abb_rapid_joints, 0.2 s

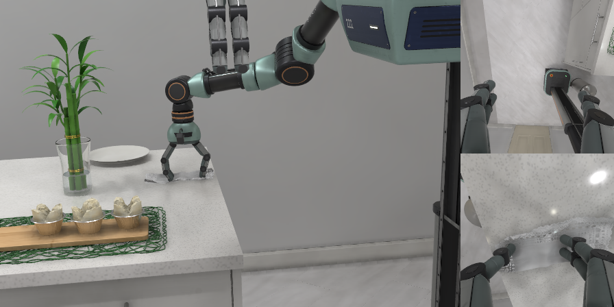R joints 12 44 61 44 -81 -13, 428 -583 927, -1 1 -100, 99 -13 -1, 70, tips 0 -43 146, 12 43 146, -12 44 146. L joints -6 142 117 -43 63 -71, 410 361 1344, 0 0 -100, 0 -100 0, 126, tips 0 75 145, 12 -74 147, -12 -74 147. Torso joints 906. Camera 485 1097 1415, -10 -96 -25, -99 12 -4
T_ROB_R: MoveAbsJ [12.0,43.8,60.7,43.6,-81.1,-13.0], vmax, fine, tool0;
T_ROB_R: g_MoveTo 69.7;
T_ROB_R: Set_thumb [0.0,-43.3,145.5];
T_ROB_R: Set_index [11.5,43.5,146.4];
T_ROB_R: Set_middle [-11.5,43.5,146.4];
T_ROB_L: MoveAbsJ [-6.3,142.2,117.4,-43.3,62.7,-71.5], vmax, fine, tool0;
T_ROB_L: g_MoveTo 126.1;
T_ROB_L: Set_thumb [0.0,75.1,145.4];
T_ROB_L: Set_index [11.5,-74.1,146.5];
T_ROB_L: Set_middle [-11.5,-74.1,146.5];
Set_torso [905.9];

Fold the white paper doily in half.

T_ROB_R: MoveAbsJ [12.9,43.4,59.2,43.3,-81.1,-13.7], vmax, fine, tool0;
T_ROB_R: g_MoveTo 71.6;
T_ROB_R: Set_thumb [0.0,-44.2,145.6];
T_ROB_R: Set_index [11.5,43.8,146.7];
T_ROB_R: Set_middle [-11.5,44.8,146.7];
T_ROB_L: MoveAbsJ [-6.4,142.5,117.3,-43.0,62.6,-71.6], vmax, fine, tool0;
